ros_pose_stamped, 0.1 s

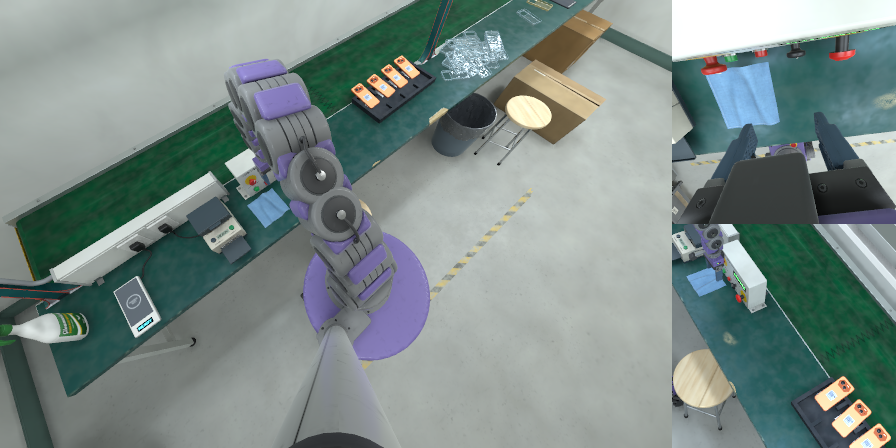R 563 -74 918, 0 0 -100, -1 -100 0, 73. Camera 15 101 1696, 27 -25 -93, -68 -73 0
pose: {position: {x: 0.5631, y: -0.0742, z: 0.9176}, orientation: {x: -1.000, y: 0.003, z: 0.002, w: 0.000}}
gripper: {position: 0.0727}

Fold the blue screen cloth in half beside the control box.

pose: {position: {x: 0.5637, y: -0.0630, z: 0.8871}, orientation: {x: -1.000, y: 0.012, z: 0.002, w: 0.000}}
gripper: {position: 0.0327}
